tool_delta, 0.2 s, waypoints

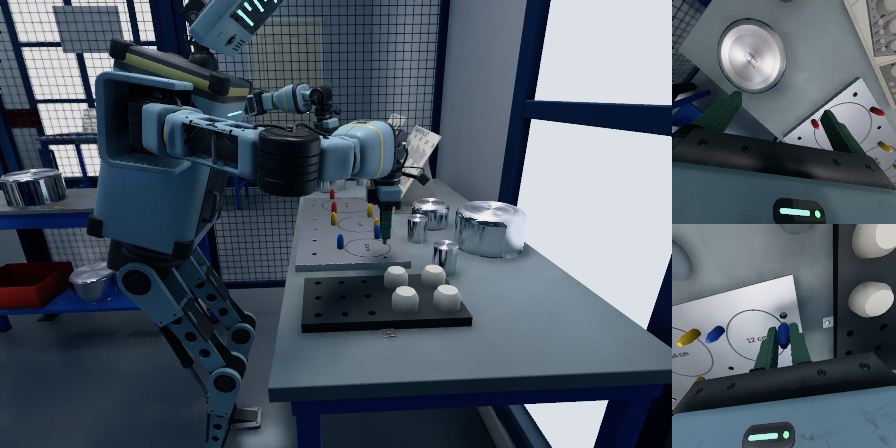R 114 319 815, 1 100 0, 5 0 -100, 16. L -29 218 1482, 13 99 11, 61 0 -79, 110. Base. Camera 406, 0 34 94, 100 1 0

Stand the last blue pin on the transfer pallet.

R500499516500500500484 L500501500 B500500500
